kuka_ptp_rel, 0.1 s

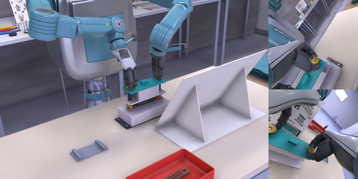R joints 95 23 -106 122 48 -92 116, 421 -71 160, 0 1 -100, 98 -21 0, 22, tips 15 26 124, 25 63 125, 7 64 125. L joints 93 5 -104 66 117 -107 -142, 417 70 160, 0 0 -100, 92 -40 0, 23, tips 14 -25 124, 24 -63 125, 6 -63 125. Torso joints 380. Base. Camera 1405 -694 713, -75 49 -44, 56 83 -3

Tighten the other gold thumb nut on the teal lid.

R: PTP_REL {A1 0.00, A2 0.05, A3 -0.01, A4 0.04, A5 -0.02, A6 0.02, A7 0.00}
R: GRIP(7.4)
R: SET_thumb({thumb_x 0.0, thumb_y -4.0, thumb_z 1.5})
R: SET_index({index_x 0.2, index_y 2.2, index_z 0.7})
R: SET_middle({middle_x 0.4, middle_y 1.5, middle_z 1.0})
L: GRIP(8.0)
L: SET_thumb({thumb_x -0.1, thumb_y 3.0, thumb_z 0.9})
L: SET_index({index_x 0.1, index_y -1.3, index_z 0.3})
L: SET_middle({middle_x 0.0, middle_y -1.5, middle_z 0.5})
